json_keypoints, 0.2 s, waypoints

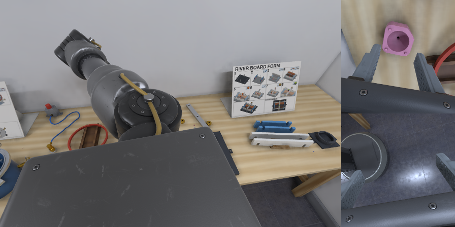R 436 -262 287, 6 50 -87, 99 -11 0, 110. L -136 819 90, 0 0 -100, -39 -92 0, 52. Base. Head 77 46. Camera 68 79 720, 15 68 -72, 98 -22 0
{"right": {"points": [429.1, -321.6, 390.9, 371.1, -254.9, 286.9, 500.4, -268.9, 287.2]}, "left": {"points": [-136.1, 818.8, 210.1, -149.8, 785.6, 90.1, -121.5, 851.9, 90.2]}, "base": [0.0, 0.0, 0.000], "head": [1.350, 0.798]}

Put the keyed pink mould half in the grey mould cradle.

{"right": {"points": [428.7, -321.9, 391.0, 370.8, -255.1, 287.0, 500.1, -269.2, 287.3]}, "left": {"points": [-135.1, 818.4, 210.1, -153.7, 774.0, 90.0, -115.8, 862.9, 90.1]}, "head": [1.347, 0.799]}
